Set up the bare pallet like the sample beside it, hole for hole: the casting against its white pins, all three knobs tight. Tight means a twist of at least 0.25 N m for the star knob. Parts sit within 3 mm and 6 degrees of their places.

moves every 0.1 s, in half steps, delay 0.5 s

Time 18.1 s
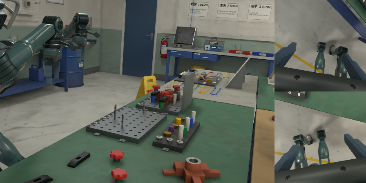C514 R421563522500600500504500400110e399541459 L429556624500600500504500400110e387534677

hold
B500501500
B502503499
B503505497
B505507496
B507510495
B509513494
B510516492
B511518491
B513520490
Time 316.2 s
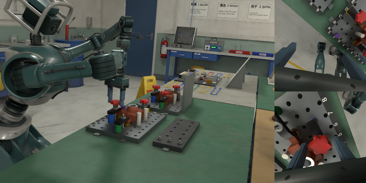C514 R482594560500600501412500548062e474540485 L487556624500600500506500400110e443534675

R500500500500398500500
R500500500500398500500
R500500500500396500500
R499500502500396500500
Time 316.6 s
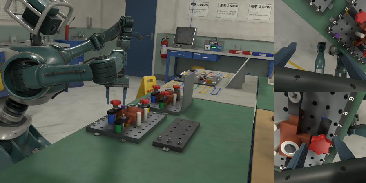C514 R482594560500600501404500472062e474544486 L487556624500600500506500400110e443534675

R500500500500396500500
R500500500498396499500
R501502498498396499500e501504503
R500500500500396500500e500502500
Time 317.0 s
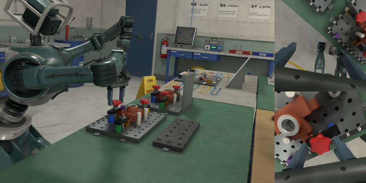C514 R482594560500600500450500413062e475546486 L487556624500600500506500400110e443534675

R500500500500396500500
R500500500500402500500
R500500500500420500500
R501500498498444499500
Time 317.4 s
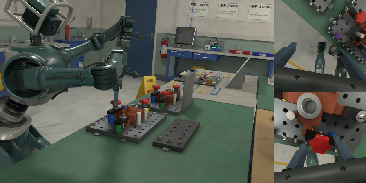C514 R482594560500600500525500403062e475548486 L487556624500600500506500400110e443534675

R500500500498470499500
hold
R500500500
R500500500500502500460
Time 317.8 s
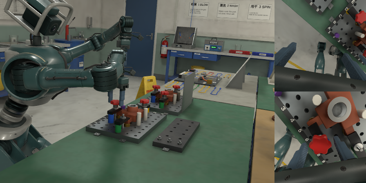C514 R482594560500600500584500446062e475549486 L487556624500600500506500400110e443534675

R500500500500502500460
R500500500500500500460
R500500500500500500460
R500500500500504500490
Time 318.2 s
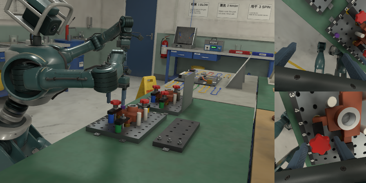C514 R482594560501600499593499463062e475550486 L487556624500600500506500400110e443534675

R500500500500524500490
R500500500502546501490
R500500500502572501500
R500500500502590501500
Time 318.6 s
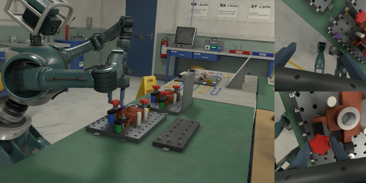C514 R482594560501600499593499462048e475550486 L487556624500600500506500400110e443534675

R500500500502598501500
R500500500502600501500e497486496
R500500500502602501500
R500500500503602499500
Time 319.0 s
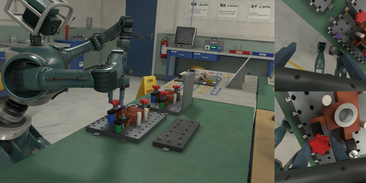C514 R482594560501600499581499441047e475549486 L487556624500600500506500400110e443534675

R500500500503600499500
R500500500503600499500
R501500498503600499500
R501500498503600499500
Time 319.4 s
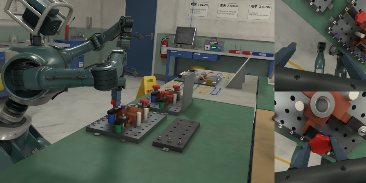C514 R482594560500600499521499402047e475547486 L487556624500600500506500400110e443534675

R501500498503600499500
R501500498503600499500e497484496
R501500498501602498500e495482496
R501500498501602498500e495484496
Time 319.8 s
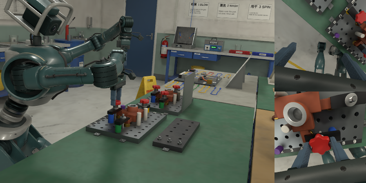C514 R482594560500600499449499414047e475545486 L487556624500600500506500400110e443534675

R501500498501600498500
R501500498501600498500
R501500498501600498500
R500500500501600498500
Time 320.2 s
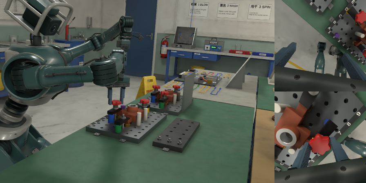C514 R482594560499600500404499472047e474542486 L487556624500600500506500400110e443534675

R500500500501600498500
R498500499501600498500
R498500499501600498500e494478499
R501500498500598500500
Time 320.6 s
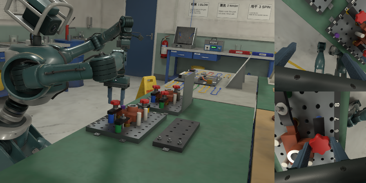C514 R482594560499600500411499545047e473540486 L487556624500600500506500400110e443534675

R500500500500580500500
R500500500500556500500
R498500499500530500500
hold
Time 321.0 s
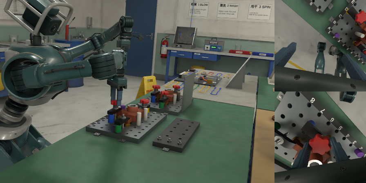C514 R482594560500600501465499594047e473537485 L487556624500600500506500400110e443534675

hold
R498500499500510500500
R498500499500520500500
R498500499500528500500
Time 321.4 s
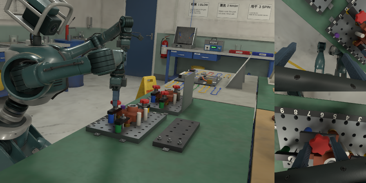C514 R482594560501600501515499599047e472535486 L487556624500600500506500400110e443534675

R498500499500532500500
R501500498500532500500
R501500498500530500500
R501500498500524500500
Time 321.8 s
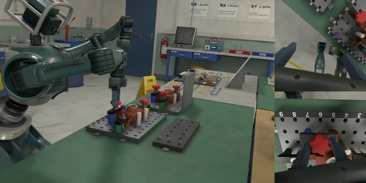C514 R482594560501600501522499598047e472534486 L487556624500600500506500400110e443534675

R501500498500516500500
R501500498500510500500
hold
hold
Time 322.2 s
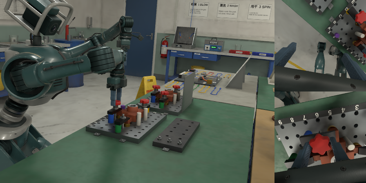C514 R482594560501600500541499591047e472533486 L487556624500600500506500400110e443534675

R501500498500504500517
hold
hold
hold
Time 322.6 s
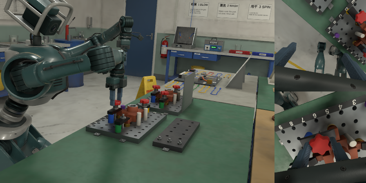C514 R482594560501600500549499587047e472533486 L487556624500600500506500400110e443534675

hold
R500498500
R500496500
R500496500
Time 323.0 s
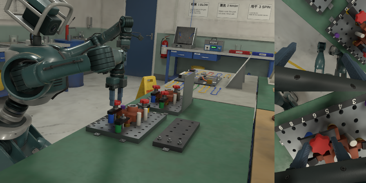C514 R482594560501600500550499587061e472533486 L487556624500600500506500400110e443534675

hold
hold
R500482500
R500466500
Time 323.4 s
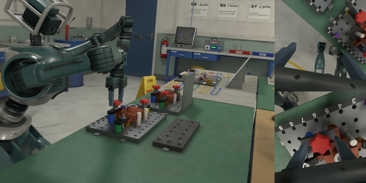C514 R482594560501600500551499586064e471533486 L487556624500600500506500400110e443534675

R499456497
R499458493
R499464479500502500500
R498476462500506500500
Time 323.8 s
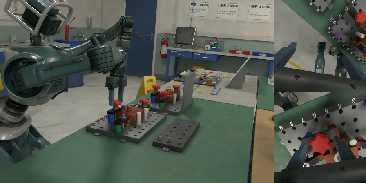C514 R482592560501600500551499586064e471532486 L487556624500600500506500400110e443534675

R495490440500510500500
R492502423500512500500
R491508407500512500500
R492508399499514502500e452512411
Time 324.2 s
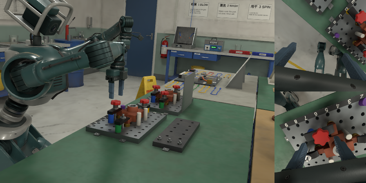C514 R482583558501600500551499586064e469529484 L487556624500600500506500400110e443534675

R492504399499514502500
R493502402500514500500
R493504402500514500500
R494504400497514501500
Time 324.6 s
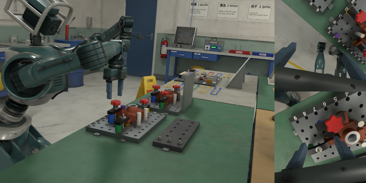C514 R480583542501600501558499582064e463530468 L487556624500600500506500400110e443534675

R496504401497514501500
R496504401500514500500
R496502401500514500500
R494502400498514499500
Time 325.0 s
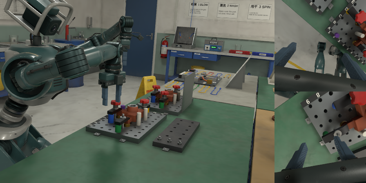C514 R479584521501600501566498575064e450535450 L487556624500600500506500400110e443534675

R496502401497516501500
R496502401499516502500
R495502403500514500500
R491504407498512499500
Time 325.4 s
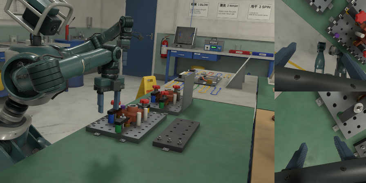C514 R478584499501600501574499567064e435542438 L487556624500600500506500400110e443534675

R492504419498512499500
R493504430500510500500
R495502445499508502500
R496502461499506502500
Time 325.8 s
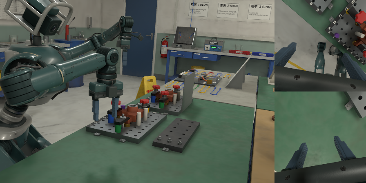C514 R476585477501600501581499559064e420550431 L487556624500600500506500400110e443534675

R499500479
R501500494498502499500
hold
hold
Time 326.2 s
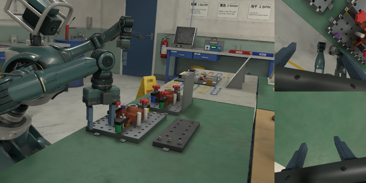C514 R475586462501600501585499552064e411555429 L487556624500600500506500400110e443534675

B500500501
B497497506
B492492515
B486487526
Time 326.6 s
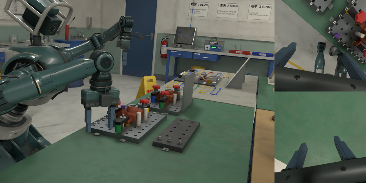C514 R475586459501600500586499551064e410555428 L487556624500600500506500400110e443534675

B480481536
B475476545
B471472554
B468468561
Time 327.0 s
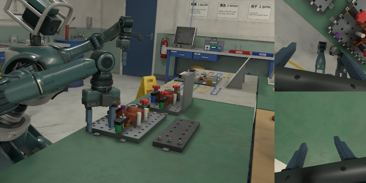C514 R476586460501600500585499553064e412555428 L485556625500600500508500400110e440534675

B465465566
B463462570
B462461573
B462461574
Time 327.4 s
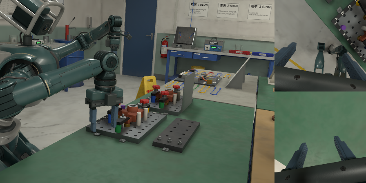C514 R479586462501600500577499563064e420555422 L466556627500600500521500402110e415534671

B463461573
B464462571
B466465567
R500500500 B468468561
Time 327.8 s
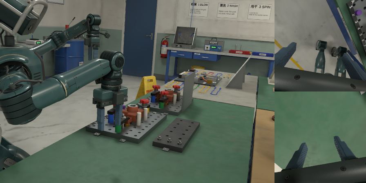C514 R483586466501600500563499578064e434555415 L437556625501600500540500409110e378534657

B472472553
B476476545
B481481537
B486487527
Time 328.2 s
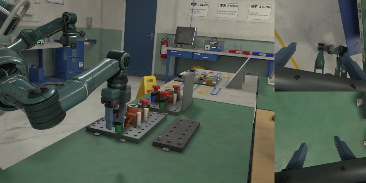C514 R487586472501600500545499590064e450555411 L408556617501600500559500419110e344534636

B491493516
hold
hold
hold
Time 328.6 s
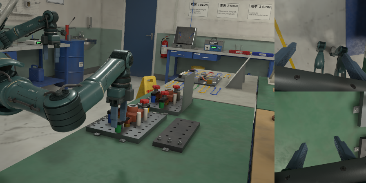C514 R489586475501600500531499595064e461555410 L390556608501600500570500428110e324534618

hold
hold
R508502484
R518504467499500497500
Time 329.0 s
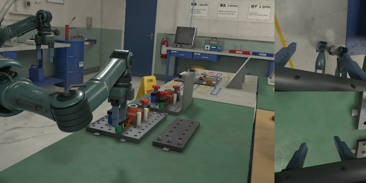C514 R489586477501600500529499596064e463555410 L387556606500600500572500430110e320534614

R528508451
R533510440500500496500
R541512428498500495500
R545514419496500494500
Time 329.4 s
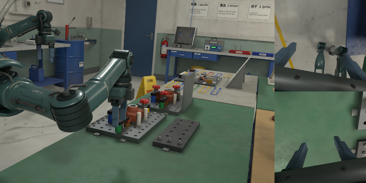C514 R490586475501600500529499596064e462555410 L387556606500600500572500430110e320534614

R549514415496500494500
R550514413498500495500
R548514412499500493500e474520481
R548516412497502492500e476520484
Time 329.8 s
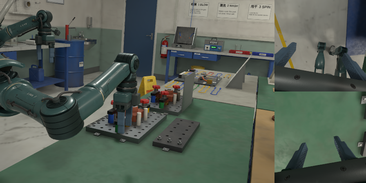C514 R497588463504600500529499596064e457559404 L387556606500600500572500430110e320534614

R548516412496502494500
R548516412498500495500
R549516415499500493500
R549516415497500492500
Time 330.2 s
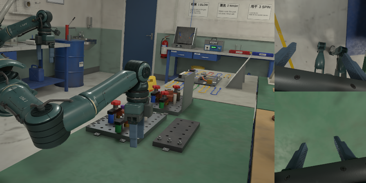C514 R507591444508600499529499596064e450562398 L387556606500600500572500430110e320534614

R549514415496500494500e500502500
R548512412496500494500e507500503
R549510415497500492500e510498507
R547510418497500492500e514494509
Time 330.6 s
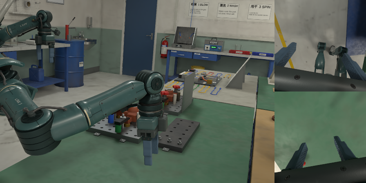C514 R518595425512599497529499596064e447564396 L387556606500600500572500430110e320534614

R544516426499500493500
R539524437498502495500
R535532455
R527544471497500496500
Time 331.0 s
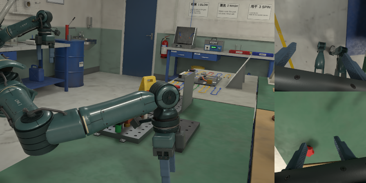C514 R528597406516599495529500596064e448564397 L387556606500600500572500430110e320534614

R518548484
R512546493
R509536495
R506526496
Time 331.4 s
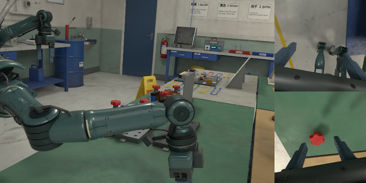C514 R536603392519598495530499595064e452562399 L387556606500600500572500430110e320535614

R503514499
R502506501
R499502502
hold
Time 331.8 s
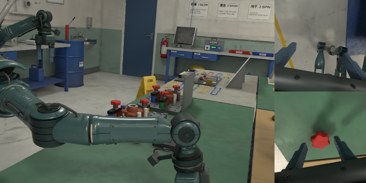C514 R539612389520598494530500596064e454561401 L387556606500600500572500430110e320535614

hold
hold
R500502500500500500492
R500502500500500500488
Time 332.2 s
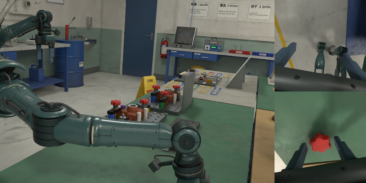C514 R539614389520598494530500595064e454561401 L387556606500600500572500430110e320535614

R499504502
R499504502500500500460
R500502500500500500460
R500500500500500500490
R500500500500500500490
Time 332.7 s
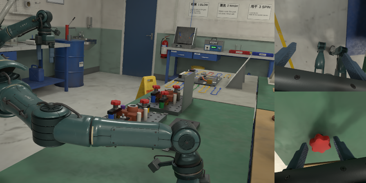C514 R539615389520598494530500595052e454561401 L387556606500600500572500430110e320535614

R500500500500500500490
hold
hold
hold
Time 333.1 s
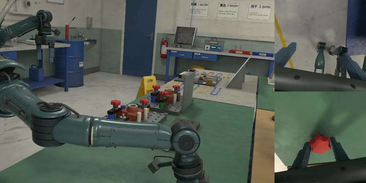C514 R539615389520598494530500596047e454561401 L387556606500600500572500430110e320535614

hold
R499488502
R499476502
R496462505
R492452512500498500500
R483448536500490500500
R476452560500482500500e484512488
R474466578500476500500e485514489
R476478588502472501500e490510493
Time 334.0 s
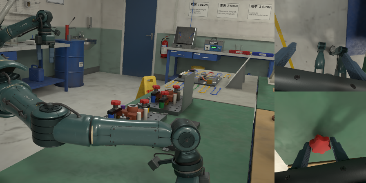C514 R539612390520598494530500596047e453561400 L387556606500600500572500430110e320535614

R474484592501472503500
R473480595502472501500
R471480595502470501500
R472480593502470501500
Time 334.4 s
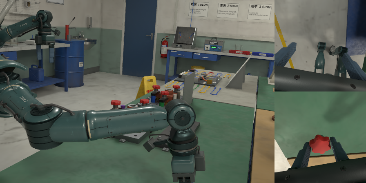C514 R535601399522598495521500598047e450563398 L387556606500600500572500430110e320535614

R472482593500470500500
R470484592500470500500
R470484592502470501500
R470484592501472503500
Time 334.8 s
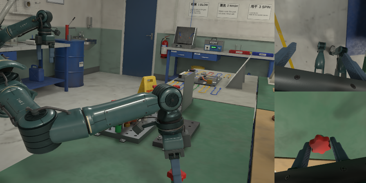C514 R529597419522598500500500600047e449563397 L387556606500600500572500430110e320535614

R472484593499472502500
R472482591500470500500
R470480592502470501500
R469480594502472501500
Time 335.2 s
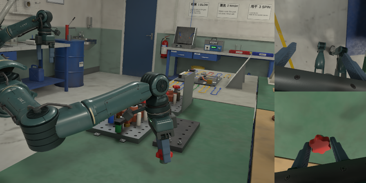C514 R523593438521598505478500597047e451562399 L387556606500600500572500430110e320535614

R471484595500472500500
R472490593500470500500
R470494592500470500500e532476540
R469496594500470500500e531472541 Le498494499
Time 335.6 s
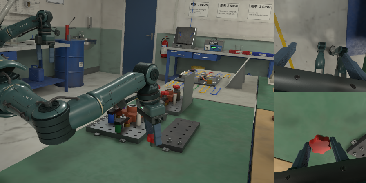C514 R517589458519598509457500590047e457559404 L387556606500600500572500430110e320535614

R469498594502472501500
R470498592503472499500
R467500593500470500500
R467500593500470500500
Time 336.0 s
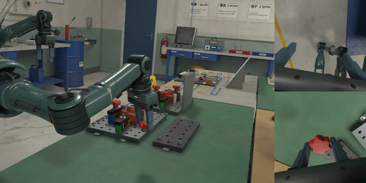C514 R510587479516598513438500579047e465555412 L387556606500600500572500430110e320534614

R470500592502470501500
R471500590502472501500
R471498586500474500500
R472498582501474498500e516480565
